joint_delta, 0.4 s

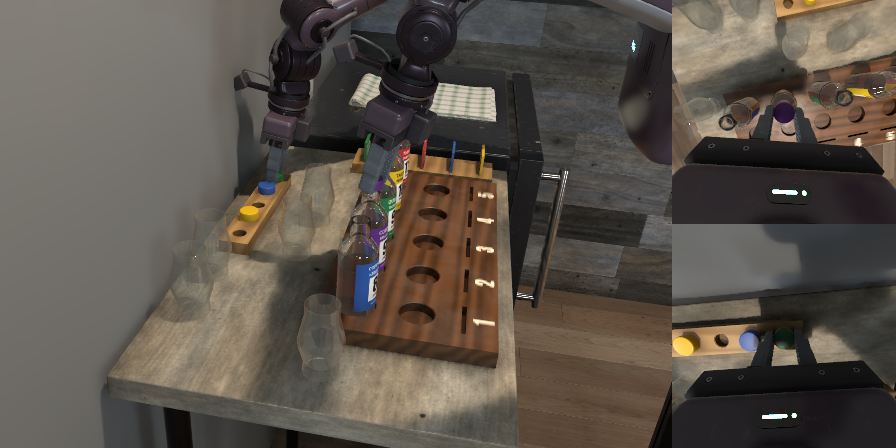R joints 93 17 -122 58 -57 12 136, 651 -173 896, 17 0 -99, 0 -100 0, 29. L joints 112 32 -109 119 -70 -1 160, 445 75 1026, 23 -7 -97, -29 -96 0, 29. Torso joints 780. Base. Camera 351 894 1414, 15 -86 -49, -98 -19 4

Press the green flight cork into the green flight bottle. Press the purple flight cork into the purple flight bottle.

R498497499494500502498471 L491499495496505490496471
